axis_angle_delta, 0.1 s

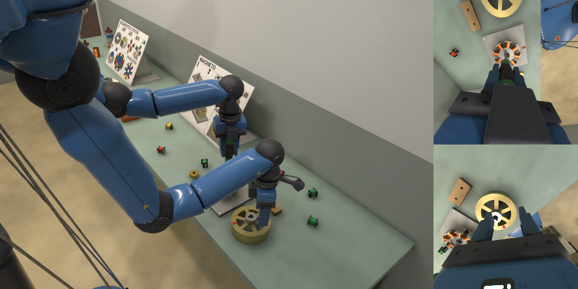R 474 -362 113, 0 -1 -100, -77 -63 1, 55. L 549 -172 205, 0 0 -100, -78 63 0, 30. Base. Camera -109 -683 836, 62 53 -59, 65 -76 1

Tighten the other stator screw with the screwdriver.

right position: 0.1 0.0 0.0
left position: 0.0 0.1 -0.4; rotation: 0.00 0.00 -1.00 27.5; gripper: 0.0
base: 0.0 0.0 0.0
